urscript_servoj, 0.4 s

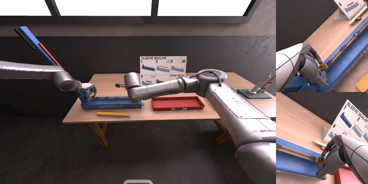R joints 82 31 -83 111 48 -93 111, 634 22 91, 0 0 -100, 97 -23 0, 13, tips 16 30 122, 18 72 124, 7 47 80, -11 43 71. L joints 100 79 -118 101 -98 28 -143, 625 326 91, 0 0 -100, -97 23 0, 13, tips 16 -30 122, 18 -72 124, 7 -47 80, -11 -44 71. Torso joints 703. Base. Head 0 40. Camera 141 2 551, 76 0 -65, 0 -100 0
servoj([1.4341, 0.5483, -1.4546, 1.9288, 0.8336, -1.6179, 1.9378]) # right
rq_move(222) # right
set_thumb([0.016, 0.030, 0.122]) # right
set_index([0.018, 0.072, 0.124]) # right
set_middle([0.007, 0.047, 0.080]) # right
set_ring([-0.011, 0.043, 0.071]) # right
servoj([1.7513, 1.3844, -2.0530, 1.7685, -1.7081, 0.4808, -2.4997]) # left
rq_move(222) # left
set_thumb([0.016, -0.030, 0.122]) # left
set_index([0.018, -0.072, 0.124]) # left
set_middle([0.007, -0.047, 0.080]) # left
set_ring([-0.011, -0.044, 0.071]) # left
set_torso([0.703])
set_base([0.000, 0.000, 0.0000])
set_head([-0.0007, 0.6981])

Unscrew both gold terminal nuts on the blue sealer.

servoj([1.4331, 0.5583, -1.4568, 1.9331, 0.8264, -1.5905, 1.9003]) # right
rq_move(243) # right
set_thumb([0.017, 0.034, 0.122]) # right
set_index([0.018, 0.063, 0.124]) # right
set_ring([-0.011, 0.044, 0.070]) # right
servoj([1.7587, 1.3788, -2.0493, 1.7780, -1.7590, 0.5057, -2.4085]) # left
rq_move(249) # left
set_thumb([0.018, -0.038, 0.122]) # left
set_index([0.018, -0.064, 0.124]) # left
set_ring([-0.011, -0.044, 0.072]) # left
set_base([0.000, 0.000, -0.0005])
